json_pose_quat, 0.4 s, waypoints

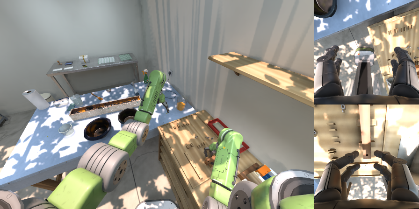R 351 -368 124, 0 0 -100, -94 -33 0, 34, tips 18 -25 147, 18 25 146, -18 25 147, -18 -25 147. L 635 -37 293, 0 0 -100, 0 -100 0, 126, tips 18 74 147, 18 -74 147, -18 -74 147, -18 74 147. Base. Camera 116 -5 833, 73 -4 -68, -6 -100 0
{"right": {"position": [0.351, -0.368, 0.124], "rotation": [0.001, 0.815, -0.580, 0.001], "gripper": 0.034, "thumb": [0.018, -0.025, 0.147], "index": [0.018, 0.025, 0.146], "middle": [-0.018, 0.025, 0.147], "ring": [-0.018, -0.025, 0.147]}, "left": {"position": [0.635, -0.037, 0.293], "rotation": [0.001, -1.000, 0.000, 0.001], "gripper": 0.126, "thumb": [0.018, 0.074, 0.147], "index": [0.018, -0.074, 0.147], "middle": [-0.018, -0.074, 0.147], "ring": [-0.018, 0.074, 0.147]}, "base": [0.000, 0.000, 0.000]}

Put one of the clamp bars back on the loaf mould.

{"right": {"position": [0.351, -0.368, 0.073], "rotation": [0.002, 0.822, -0.569, 0.001], "gripper": 0.035, "index": [0.018, 0.026, 0.146]}, "left": {"position": [0.635, -0.038, 0.293], "rotation": [0.000, -1.000, 0.000, 0.000]}}
